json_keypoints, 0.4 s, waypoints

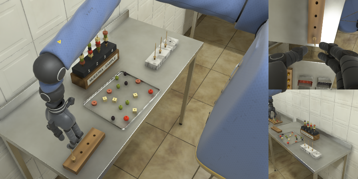R 608 310 188, 0 0 -100, -99 -12 0, 26, tips 0 -25 177, 15 24 178, -15 24 178. Base. Camera 46 667 1070, 41 -58 -71, -82 -58 0
{"arm": {"points": [608.2, 310.5, 308.1, 630.9, 313.1, 188.1, 584.8, 307.3, 188.2], "thumb": [0.0, -25.1, 177.1], "index": [15.2, 23.8, 178.4], "middle": [-15.2, 23.7, 178.2]}, "base": [0.0, 0.0, 0.000]}

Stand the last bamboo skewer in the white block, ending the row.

{"arm": {"points": [605.2, 308.4, 182.9, 628.2, 311.0, 62.8, 581.5, 305.2, 63.0], "thumb": [0.0, -25.2, 177.0], "index": [15.2, 23.9, 178.3], "middle": [-15.2, 24.0, 178.1]}}
